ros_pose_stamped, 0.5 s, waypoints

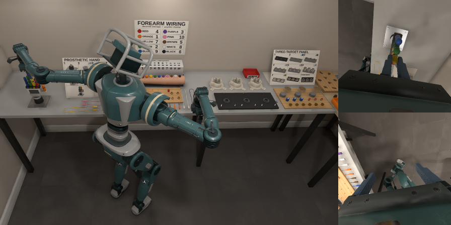R 290 -343 1023, 0 0 -100, -71 -70 0, 110. L -111 747 1041, 0 0 -100, 76 65 0, 15. Base. Camera -707 -774 2120, 60 38 -71, 59 -81 6
right_pose: {position: {x: 0.2901, y: -0.3432, z: 1.0227}, orientation: {x: 0.922, y: -0.386, z: 0.000, w: 0.001}}
right_gripper: {position: 0.1100}
left_pose: {position: {x: -0.1109, y: 0.7471, z: 1.0409}, orientation: {x: 0.416, y: 0.909, z: -0.001, w: 0.001}}
left_gripper: {position: 0.0149}
base: {forward: 0.0000, left: 0.0000, turn_left: 0.000}

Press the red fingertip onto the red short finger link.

right_pose: {position: {x: 0.2902, y: -0.3434, z: 1.0225}, orientation: {x: 0.920, y: -0.391, z: 0.001, w: 0.005}}
left_pose: {position: {x: -0.1114, y: 0.7472, z: 1.0452}, orientation: {x: 0.416, y: 0.909, z: 0.000, w: -0.001}}
left_gripper: {position: 0.0269}
base: {forward: -0.0003, left: 0.0002, turn_left: 0.000}
